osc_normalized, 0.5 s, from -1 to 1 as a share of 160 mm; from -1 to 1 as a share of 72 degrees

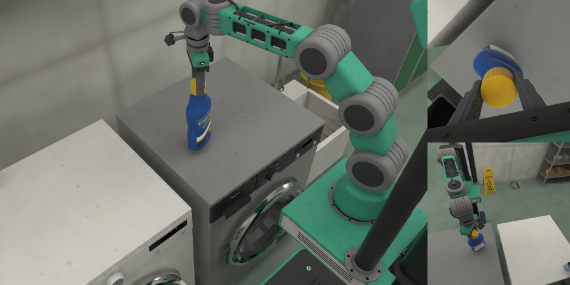R 624 104 268, 0 0 -100, 88 -47 0, 48. Camera -147 736 1074, 51 -46 -73, -66 -75 1

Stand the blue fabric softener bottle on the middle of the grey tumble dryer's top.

[0.252, -0.682, 0.009, -0.003, -0.002, -0.151, 0.49]
